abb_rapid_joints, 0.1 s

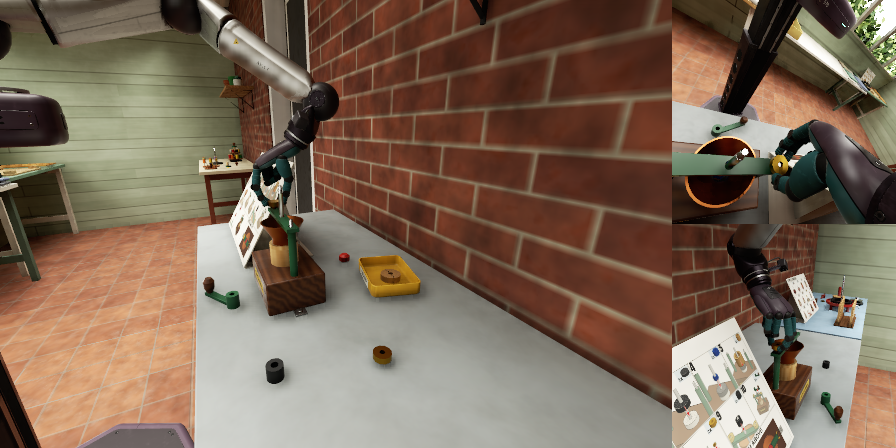R joints 8 76 -43 67 48 93 172, 468 -215 194, 0 0 -100, -67 74 0, 23, tips 13 26 124, 24 64 126, 6 64 126, -10 43 56, -22 42 51. Torso joints 917. Base. Camera 98 -793 348, 67 68 -31, 71 -71 -2
MoveAbsJ [7.7,75.9,-43.2,67.3,47.6,92.7,172.3], vmax, fine, tool0;
g_MoveTo 23.2;
Set_thumb [13.5,25.8,124.1];
Set_index [24.1,64.3,125.8];
Set_middle [6.3,63.7,126.0];
Set_ring [-10.5,43.3,55.7];
Set_little [-22.0,42.0,50.9];
Set_torso [916.9];
Set_base [0.0,0.0,0.0];

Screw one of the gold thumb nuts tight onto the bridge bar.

MoveAbsJ [7.5,76.5,-44.4,67.5,49.5,93.1,172.6], vmax, fine, tool0;
g_MoveTo 32.6;
Set_thumb [15.2,18.3,124.1];
Set_index [24.1,72.8,125.8];
Set_middle [6.3,72.2,126.0];
Set_ring [-10.6,42.4,56.7];
Set_little [-21.8,41.5,51.9];
Set_base [-0.1,0.0,0.0];
